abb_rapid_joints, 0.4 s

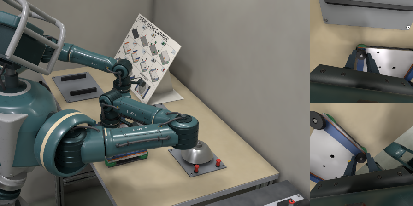R joints 94 39 -97 131 -91 85 148, 312 -109 54, 0 0 -100, -83 -56 1, 30. L joints 96 14 -101 78 -83 82 -148, 505 25 57, 0 0 -100, -53 -85 0, 30. Torso joints 352. Base. Camera -585 -1004 1002, 68 54 -50, 65 -76 6
T_ROB_R: MoveAbsJ [93.8,38.7,-97.0,130.9,-90.6,84.7,147.7], vmax, fine, tool0;
T_ROB_R: g_MoveTo 29.9;
T_ROB_L: MoveAbsJ [95.7,13.6,-100.7,78.4,-82.9,82.0,-148.5], vmax, fine, tool0;
T_ROB_L: g_MoveTo 29.9;
Set_torso [351.6];
Set_base [0.0,0.0,0.0];

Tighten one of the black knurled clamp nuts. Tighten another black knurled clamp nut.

T_ROB_R: MoveAbsJ [93.4,38.6,-96.6,130.6,-90.6,84.9,161.0], vmax, fine, tool0;
T_ROB_R: g_MoveTo 0.0;
T_ROB_L: MoveAbsJ [95.3,13.6,-100.0,78.2,-83.3,82.4,-161.9], vmax, fine, tool0;
T_ROB_L: g_MoveTo 0.0;
